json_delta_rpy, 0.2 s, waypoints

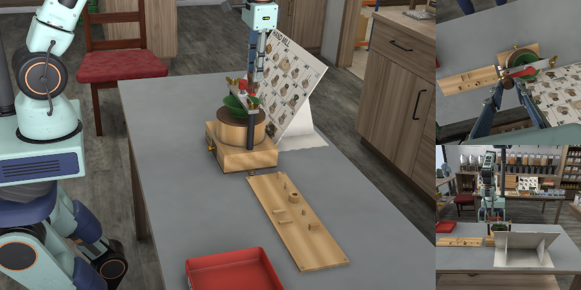R 552 42 1091, 0 4 -100, -1 100 4, 31. Base. Camera 141 -1052 1521, 24 84 -49, 96 -27 2

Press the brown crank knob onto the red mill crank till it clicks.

{"arm": {"position": {"x": 0.7, "y": 1.1, "z": 2.1}, "rotation": {"roll": 0.3, "pitch": 0.1, "yaw": 0.0}, "grip": 0.00}, "base": {"forward": 0.0, "left": -0.7, "turn_left": 0.0}}
